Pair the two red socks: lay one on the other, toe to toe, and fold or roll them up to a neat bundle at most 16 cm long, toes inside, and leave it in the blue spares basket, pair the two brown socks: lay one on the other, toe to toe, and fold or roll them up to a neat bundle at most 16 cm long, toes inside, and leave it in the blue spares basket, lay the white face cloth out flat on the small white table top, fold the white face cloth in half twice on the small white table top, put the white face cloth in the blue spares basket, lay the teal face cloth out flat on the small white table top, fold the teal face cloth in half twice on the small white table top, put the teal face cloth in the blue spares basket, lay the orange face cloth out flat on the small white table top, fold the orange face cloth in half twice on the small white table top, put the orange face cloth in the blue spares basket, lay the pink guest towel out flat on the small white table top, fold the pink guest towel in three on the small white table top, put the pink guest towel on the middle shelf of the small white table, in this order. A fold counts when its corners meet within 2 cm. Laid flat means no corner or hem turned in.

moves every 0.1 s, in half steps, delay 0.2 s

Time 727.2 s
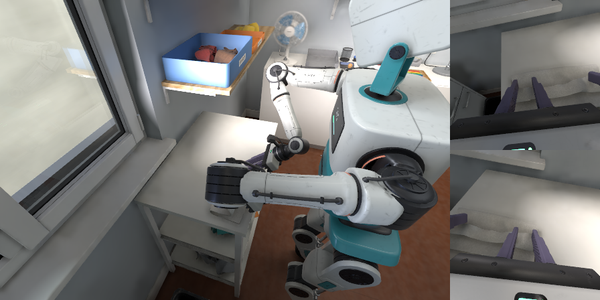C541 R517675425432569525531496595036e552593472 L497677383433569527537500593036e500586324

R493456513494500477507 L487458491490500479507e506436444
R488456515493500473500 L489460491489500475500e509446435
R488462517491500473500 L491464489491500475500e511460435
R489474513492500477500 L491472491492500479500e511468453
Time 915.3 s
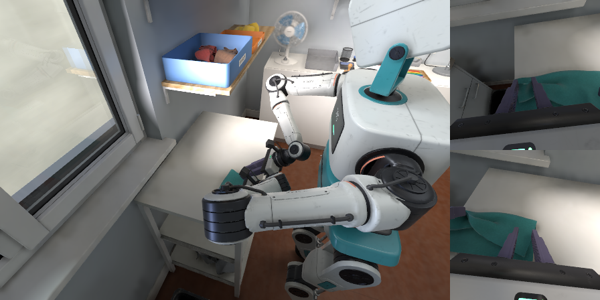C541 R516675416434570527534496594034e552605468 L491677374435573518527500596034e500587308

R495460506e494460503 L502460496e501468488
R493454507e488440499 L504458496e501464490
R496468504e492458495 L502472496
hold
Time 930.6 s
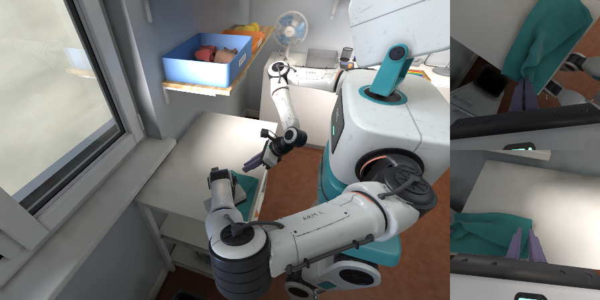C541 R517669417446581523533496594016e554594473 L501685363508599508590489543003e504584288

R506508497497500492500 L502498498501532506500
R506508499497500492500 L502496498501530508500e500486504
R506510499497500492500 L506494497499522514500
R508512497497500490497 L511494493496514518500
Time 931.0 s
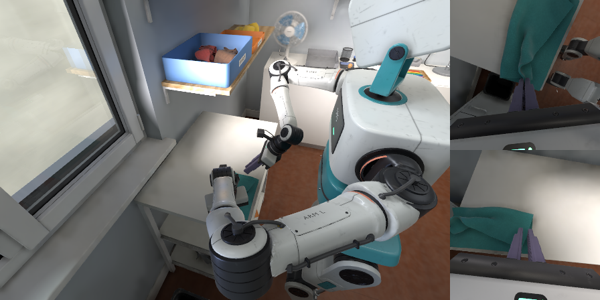C541 R519672417453586520533496594013e555594475 L502683363505600507598493520003e505583288

R507510495497500492500 L513498489494512515500
R505508494497500492500 L511498487495516512500
R504508496497500492500 L509500487493522507500
R504510496497500494500 L509502489493528505500
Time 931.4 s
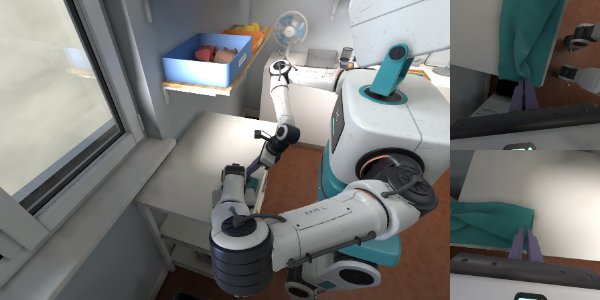C541 R520674416458589518533496594009e555594476 L504682361495600505600505506003e504580288

R504510496497500494500 L511504491497532506500
R506510497497500492503e500496500 L511504491499530506500e505512487
R506510497497500492503 L511508491501528510500
R506510499497500492503 L511512493503526512500e506518479
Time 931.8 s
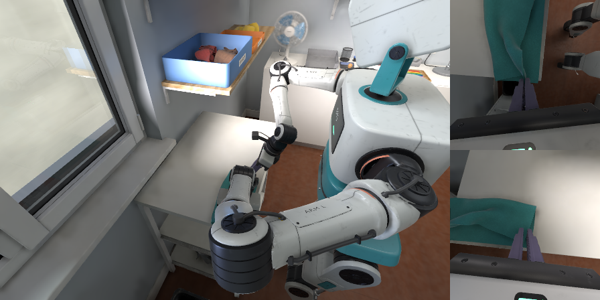C541 R521676415464592516533496594009e556595476 L506683359490599503598510485003e505579288

R506510499497500492496 L513514493503524512500e506520481
R504512496499500494500 L511512493503522512500e508524479
R502510498499500494500 L509510495503518510500e509528477
R502506500 L506506497501512508500e506520483
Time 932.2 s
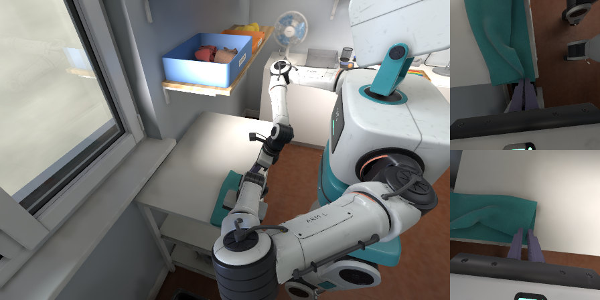C541 R522678415470594514533497594012e556594477 L508685357483598507592519466003e506583284

R502502500498500498500 L502502498502506504500
R502502500 L500500500500502502500
hold
hold
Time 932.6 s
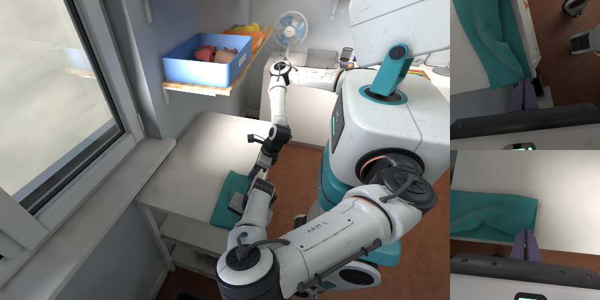C541 R523680414473595513533496594005e556595477 L510687356478597511587525458003e508587281

hold
hold
R500506500 L502502500
R500512500 L502506500
R498516498 L502508500
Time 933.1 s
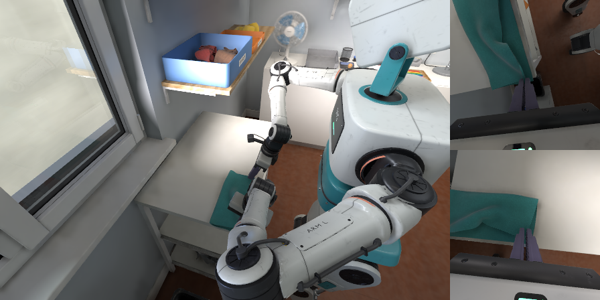C541 R523680414473595513533497595005e556595477 L510687356477597511587525457003e507587281

R499516494 L502510500
R499516494 L504510500
R501514494 L502510498
R500512496 L500506498
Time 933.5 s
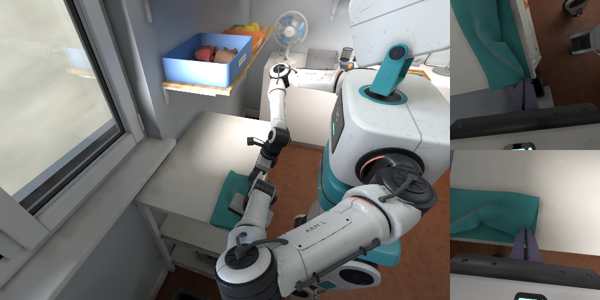C541 R522683414473595513533497594005e556597476 L510688356477597511587525457003e507588281

R500510496 L500504500
hold
R500500500500500500497
R500500500
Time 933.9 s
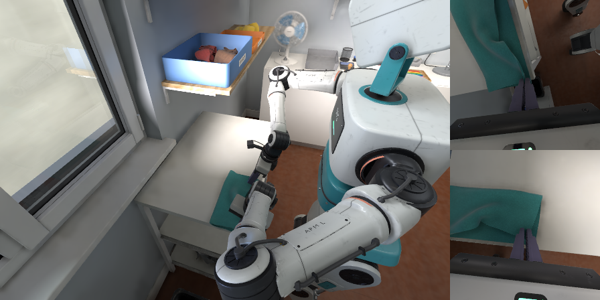C541 R523686413473595513533497594005e555599475 L510690356477597511587525457003e507589282

hold
R500500500500500500509
hold
hold
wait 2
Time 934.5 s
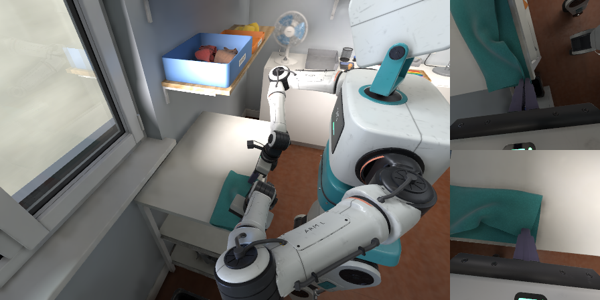C541 R523686413473595513533497595000e555599475 L510690356477597511587525457003e507589282

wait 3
R500502500 L500502500
hold
R500502500 L500502500
R500502500 L500502500
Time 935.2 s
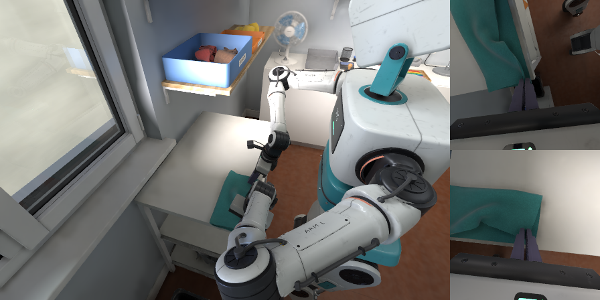C541 R522686413473595513533497594004e555600475 L510690356477597511587525457003e507589282

R500504500
R502504502 L500502500
R503502506 L500504500
R505502511
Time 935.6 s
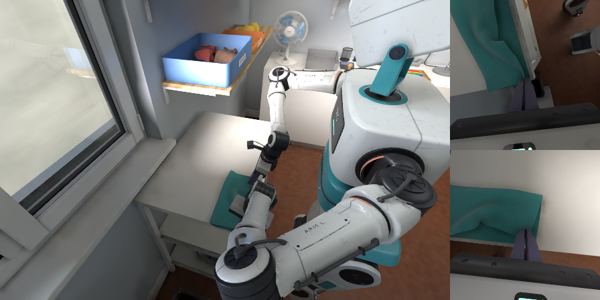C541 R523687413473595513533497595004e556600475 L510690356477597511587525457003e507590282

R505502513
R507502513 L500502500
R507502513
R507502513
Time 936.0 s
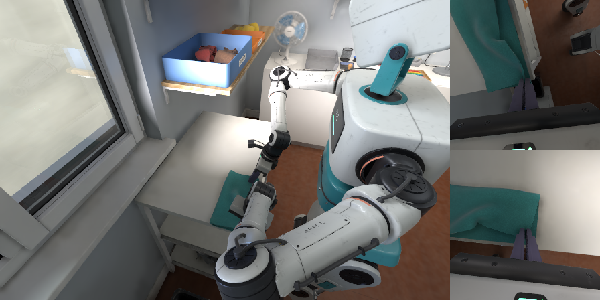C541 R524687415472595513533497595004e557600476 L510690356477597511587525457003e507590282

R505502513
R505500513
R505502513
R505502509
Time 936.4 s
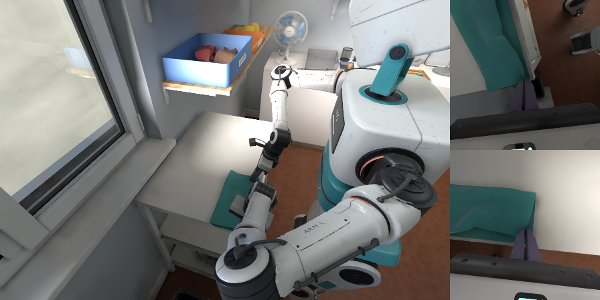C541 R525687417473595513533497595005e559600479 L511691356477597511587525457003e507590282

hold
hold
hold
R498496500500502498503
R498488500500506498505
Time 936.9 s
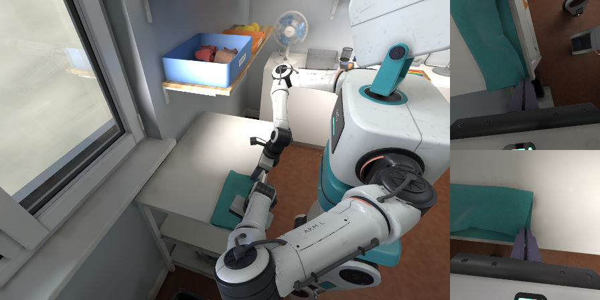C541 R526687419473595513533497595005e560599480 L511691356477597511587525457003e507590282

R500482498500510498500
R502480498498514496514
R502484496493518493500
R504486496489522491505
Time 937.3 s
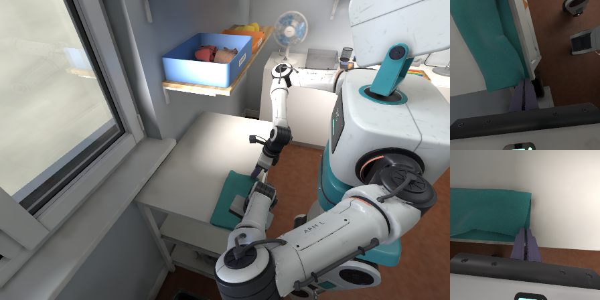C541 R526684419475596514538496593012e559599480 L511691356477597511587525457003e507590282

R507490495487526493500
R507494495486528497504
R509496495486530497500
R509498493486530497504
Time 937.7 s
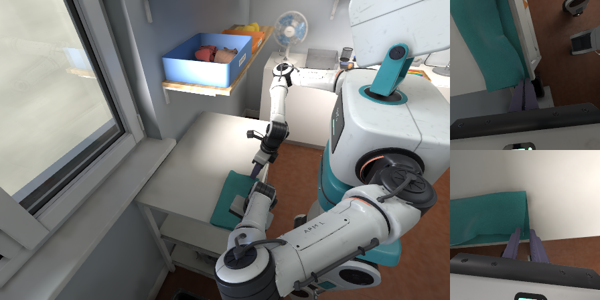C541 R527681418482598509554502584028e560598481 L511691356477597511587525457003e507590282

R507500493486530497500e509504509
R507502491486528497500
R507502491488522497500
R507502491492516497500
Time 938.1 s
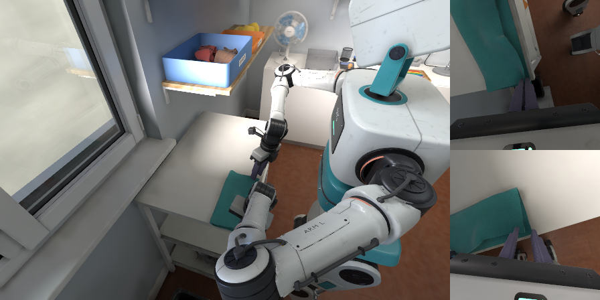C541 R529681417486599503572508569032e563600483 L511691356477597511587525457003e507590282

R505502494496510500500
R500500498498504500505
R500500500500500500500
hold
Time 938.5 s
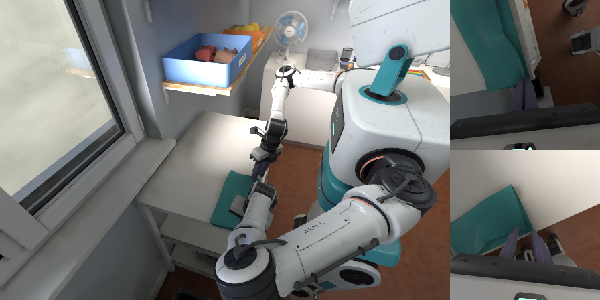C541 R530682416487599499579511561032e564602484 L511691356477597511587525457003e507590282

hold
R500500500500500500505
R500500500500500500497
hold
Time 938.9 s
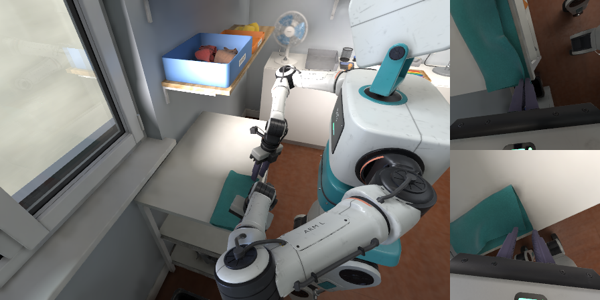C541 R530682416487599499579511561037e564602484 L511691356477597511587525457003e507590282

hold
R496504500
R494508499
R496510500
R496512500
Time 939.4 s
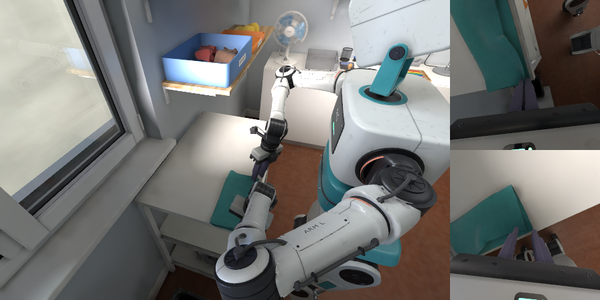C541 R530682416487599499579511561034e564602484 L511691356477597511587525457003e507590282

R496512498500500500504
R496514498
R496514500
R498514500
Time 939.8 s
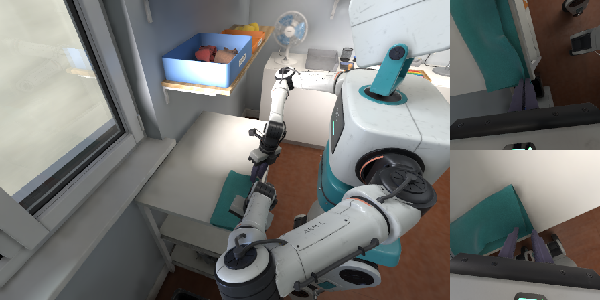C541 R529684415487599499579511561034e564604483 L511691356477597511587525457003e507590282

R500510498500500500497
R500506498
R500502500
hold
